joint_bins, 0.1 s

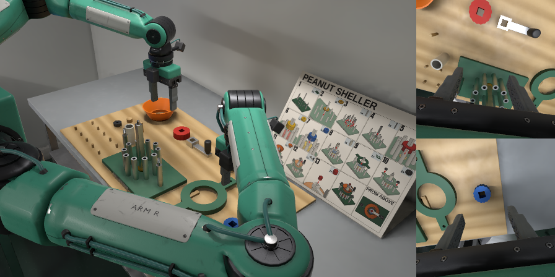R joints 89 73 -85 118 -88 93 -125, 483 -382 150, 0 0 -100, -17 -98 0, 70. L joints 110 13 -109 85 112 -78 65, 612 -2 189, 0 0 -100, -2 -100 0, 72. Torso joints 627. Camera -71 -777 723, 63 55 -54, 66 -75 1

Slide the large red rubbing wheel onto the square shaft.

128 128 128 128 128 128 128 162 122 126 127 118 125 129 121 167 128
